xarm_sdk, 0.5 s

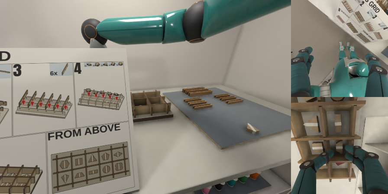R 531 -218 72, 0 0 -100, -84 54 0, 27, tips 0 -23 146, 12 21 147, -12 22 147. L 338 154 454, 0 0 -100, 0 -100 0, 126, tips 0 75 145, 12 -74 147, -12 -74 147. Base. Head -46 25. Camera 171 -66 263, 63 -65 -42, -72 -70 0
right.set_servo_cartesian([531.3, -218.2, 71.5, -180.0, 0.1, -122.6])
right.set_gripper_position(183)
right.move_thumb(0.0, -22.7, 145.7)
right.move_index(11.5, 21.5, 146.7)
right.move_middle(-11.5, 21.6, 147.2)
left.set_servo_cartesian([338.4, 153.9, 454.1, -179.9, 0.0, 0.0])
left.set_gripper_position(850)
left.move_thumb(0.0, 75.1, 145.4)
left.move_index(11.5, -74.1, 146.5)
left.move_middle(-11.5, -74.1, 146.5)
base.move(0.0, 0.0, 0.0)
head.move(-45.7, 25.1)

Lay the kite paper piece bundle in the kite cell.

right.set_servo_cartesian([497.8, -260.1, 95.1, -179.8, 0.1, -131.8])
right.set_gripper_position(189)
right.move_thumb(0.0, -23.3, 145.6)
right.move_index(11.5, 22.1, 146.7)
right.move_middle(-11.5, 22.2, 147.2)
left.set_servo_cartesian([338.3, 154.0, 454.2, -179.9, 0.0, 0.0])
head.move(-45.7, 25.0)
